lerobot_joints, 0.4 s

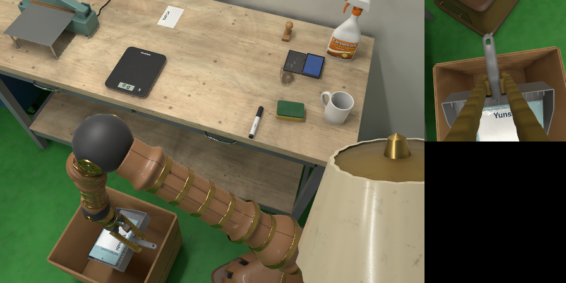R joints -45 54 112 1 33 2, 485 472 482, -24 -23 -94, -67 74 -1, 17. Camera -21 390 1979, 47 -23 -86, -43 -90 0
{"j1.pos": -45.2, "j2.pos": 54.2, "j3.pos": 112.4, "j4.pos": 0.9, "j5.pos": 33.2, "j6.pos": 2.1, "grip.pos": 12}

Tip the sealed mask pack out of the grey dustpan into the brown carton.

{"j1.pos": -44.9, "j2.pos": 64.0, "j3.pos": 99.4, "j4.pos": 1.2, "j5.pos": 52.6, "j6.pos": 1.4, "grip.pos": 0}
